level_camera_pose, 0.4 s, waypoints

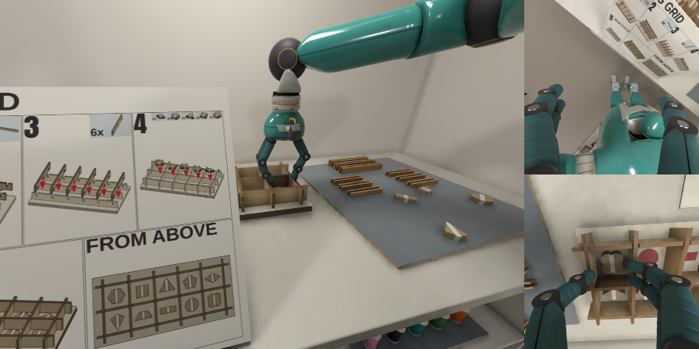R 48 188 404, 0 100 0, -98 0 -20, 45, tips 0 -32 146, 12 30 147, -12 30 147. L -273 -190 -41, 0 100 0, 70 0 72, 126, tips 0 75 145, 12 -74 147, -12 -74 147. Base. Head -46 25. Camera 264, 0 42 91, 100 0 0
R512547351500600500402500480045t500500500i500500500m500500500 L432452240500600500570500572126t500500500i500500500m500500500 B500500500 E500500

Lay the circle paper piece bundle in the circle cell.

R518542351500600500401500488045i500501500m500501500
